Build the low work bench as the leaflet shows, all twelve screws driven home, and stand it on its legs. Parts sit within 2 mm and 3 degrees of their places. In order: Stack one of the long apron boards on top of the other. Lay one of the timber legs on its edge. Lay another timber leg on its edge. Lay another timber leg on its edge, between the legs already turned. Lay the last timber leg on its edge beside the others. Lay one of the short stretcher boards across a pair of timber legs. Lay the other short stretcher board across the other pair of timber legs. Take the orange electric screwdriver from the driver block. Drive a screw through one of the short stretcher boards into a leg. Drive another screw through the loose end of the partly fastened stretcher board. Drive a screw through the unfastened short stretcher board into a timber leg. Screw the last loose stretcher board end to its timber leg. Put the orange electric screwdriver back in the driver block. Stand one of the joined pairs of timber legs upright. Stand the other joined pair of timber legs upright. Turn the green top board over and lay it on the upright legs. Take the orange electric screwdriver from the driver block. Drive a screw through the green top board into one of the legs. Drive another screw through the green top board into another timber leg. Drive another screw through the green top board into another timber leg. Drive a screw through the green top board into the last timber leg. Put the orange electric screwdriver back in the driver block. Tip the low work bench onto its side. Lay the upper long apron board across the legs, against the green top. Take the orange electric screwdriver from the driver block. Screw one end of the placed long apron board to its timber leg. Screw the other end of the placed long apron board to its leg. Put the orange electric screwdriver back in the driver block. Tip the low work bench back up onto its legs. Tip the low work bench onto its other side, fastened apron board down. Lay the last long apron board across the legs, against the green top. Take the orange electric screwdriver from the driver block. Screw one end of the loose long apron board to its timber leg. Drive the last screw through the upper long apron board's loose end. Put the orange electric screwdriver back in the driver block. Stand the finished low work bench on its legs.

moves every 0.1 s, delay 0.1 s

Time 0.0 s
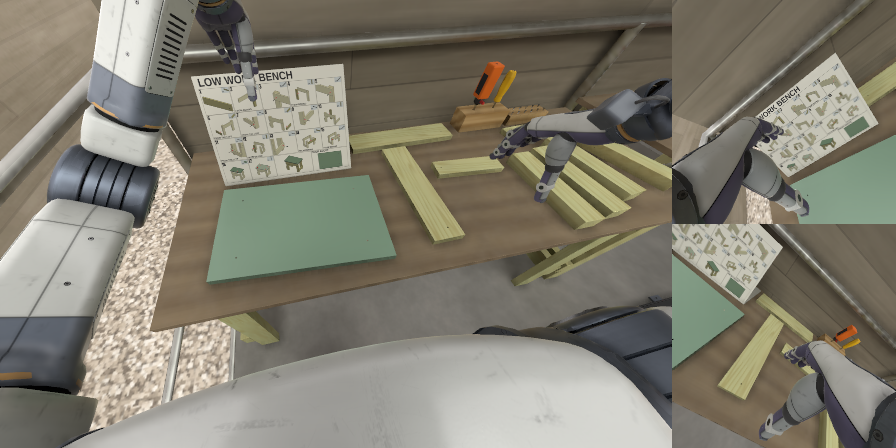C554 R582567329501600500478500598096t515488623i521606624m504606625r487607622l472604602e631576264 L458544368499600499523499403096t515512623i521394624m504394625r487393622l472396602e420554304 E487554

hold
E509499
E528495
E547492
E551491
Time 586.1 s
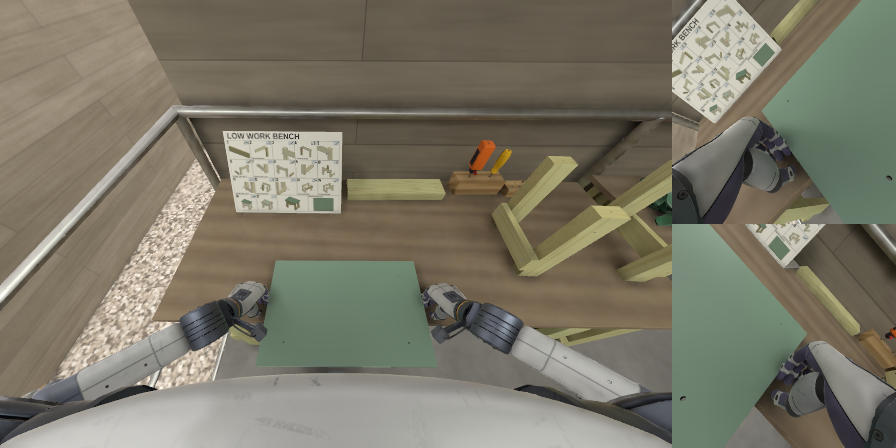C552 R566664301502600500475500597015t515532624i521562625m504562625r487563622l473565609e629589222 L444664302498600500476500403015t515468624i521438625m504438625r488438622l472435609e374598228 E500552

Re476525473
Re473526473
Re471525474
Re468525476 Li503496501
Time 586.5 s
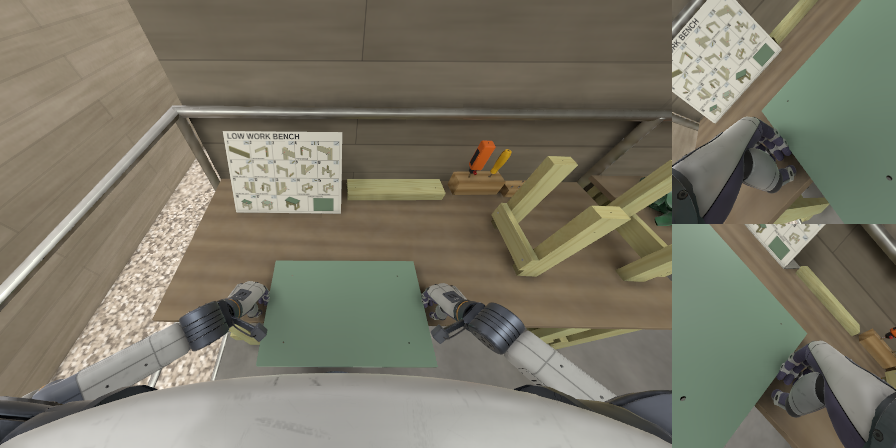C552 R566664301502600500475500597015t515532624i521562625m504562625r487563622l473565609e620598211 L444664302498600500476500403015t515468624i521438625m504438625r488438622l472435609e374598228 E500552

Rt500499500i502505500m500501500r500501500l500501500e465525478 Lt500502500i503495501m500499500r500498500l500499500
R498499499t500488500i502517500m500512500r500512500l500511500e472519483 L503500498t500513500i503482500m500488500r500489500l500489500
R500499499i502519500m500512500 L501500498t500512500i503480500r500488500
R502494501501499501500i502520500l500509500 L498495500i503479500l500492500
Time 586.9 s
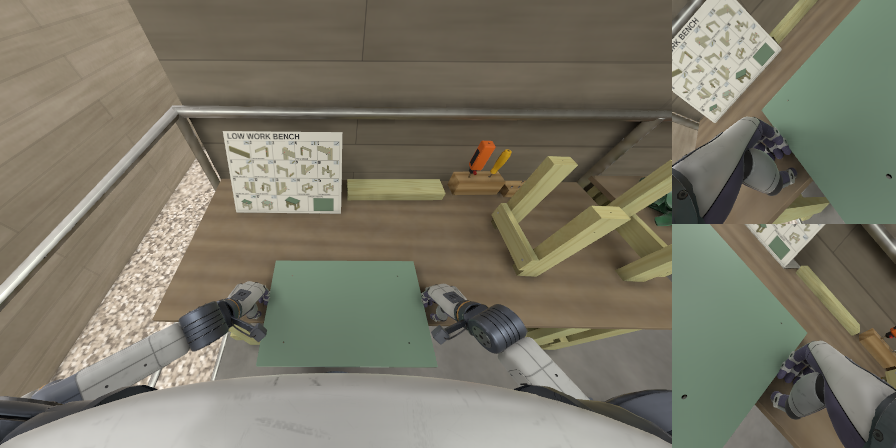C552 R567664300502600500475501597026t515526624i521566625m504569625r487569622l473571610e608607203 L444664302498600500476500403027t515475624i522435625m504431625r488431622l472429610e374597228 E500552

R504489504i502517500 L495489503i502483500
R505481506500499503500 L491481505499501497500
R505474506498499506500i501504500 L488476506498501494500i500497500
R504472505497498512500i499493501 L489474505497502488500i498508500
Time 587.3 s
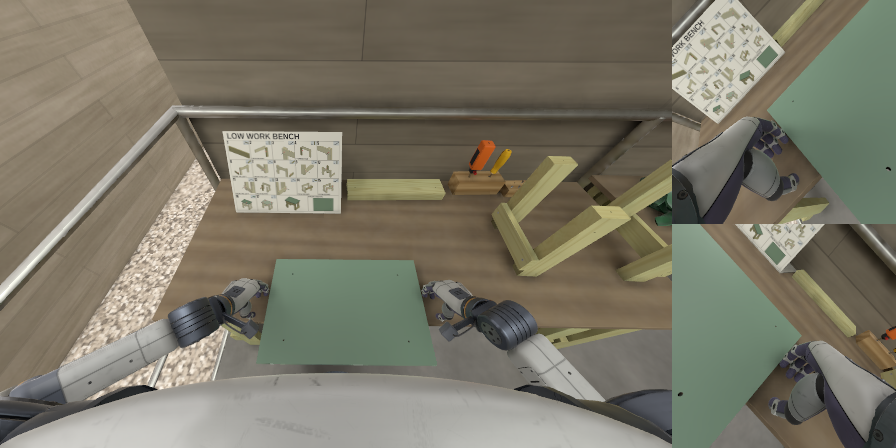C552 R568660301500600501475499597044t515520624i523584625m504574625r487574622l473577610e610605203 L442660302500600499475500403044t515480624i524416625m504426625r488425622l473424610e370593229 E500552

R504474505496497518500i498490501 L493474504496503483500i498510501
R504479504495496522500e529469513 L496477503494503478500i498508500
R503484503494496524500i499496500e524473512 L498483503493504476500i499504500
R502489503494497523500 L498488503494504477500
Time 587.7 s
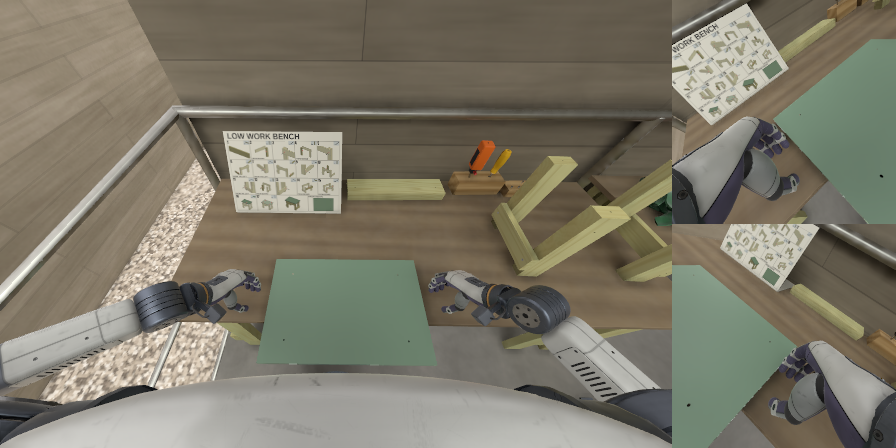C552 R569648303474596493470498595040t515520624i521575626m504574625r487574622l473577610e622595208 L440649304526596492471500404040t515480624i521425625m504426625r488425622l473424610e362574233 E500552

R501492502496498517500 L498492502496502483500
R501494501497498512500 L498494501498501488500
R501495500498499510500 L499496499498501490500
R501495500498499510500 L499496500498501491500
